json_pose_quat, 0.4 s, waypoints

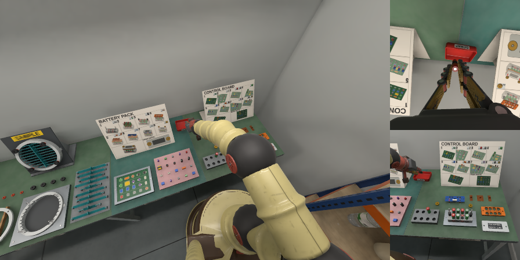R 643 200 133, 65 19 -74, -37 92 -10, 16. Base. Camera 48 190 940, 55 -3 -83, -5 -100 0
{"arm": {"position": [0.643, 0.200, 0.133], "rotation": [0.362, -0.195, 0.911, 0.025], "gripper": 0.016}, "base": [0.000, 0.000, 0.000]}

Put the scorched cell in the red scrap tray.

{"arm": {"position": [0.680, 0.231, 0.105], "rotation": [0.414, -0.132, 0.899, 0.054], "gripper": 0.009}}
